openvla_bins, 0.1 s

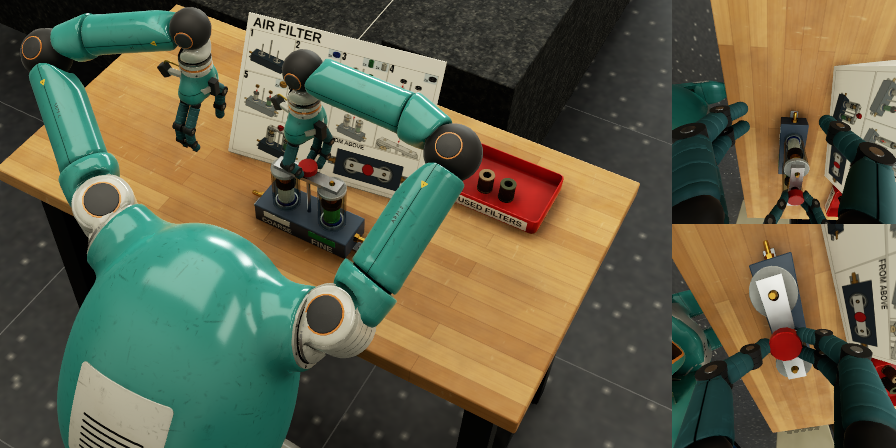R -54 -109 1808, 1 64 77, 67 -57 47, 26, tips 0 -21 144, 12 21 146, -12 22 145. L -249 -185 1831, 0 64 77, 50 -67 55, 79, tips 0 49 145, 12 -47 146, -12 -47 146. Base. Camera 2337, 0 -64 -77

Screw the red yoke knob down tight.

128 128 128 128 140 143 22 128 128 128 128 128 128 128 128 128 128 128 128 128 128 128 159 128 128 128 128 128 128 128 128 128 128 128 128
